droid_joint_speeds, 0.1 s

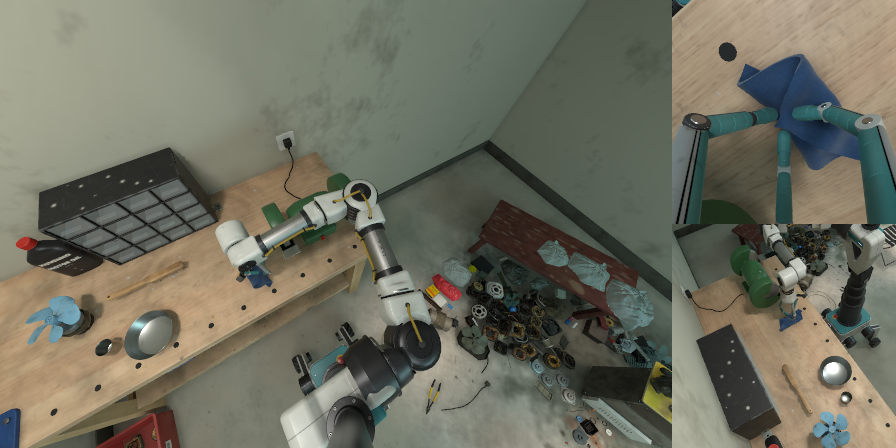R joints 103 20 -94 112 96 -86 67, 514 56 903, 0 1 -100, 91 42 1, 19, tips 0 -15 200, 15 9 200, -14 8 199. Torso joints 279. Camera 119 -39 1786, 42 -25 -87, -52 -85 0

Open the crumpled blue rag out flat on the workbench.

[0.00, 0.00, 0.00, 0.00, 0.00, 0.00, 0.00, 0.95, 0.000, 0.017, 0.000, -0.019, -0.008, 0.000, 0.010, -0.006, 0.000, 0.000]
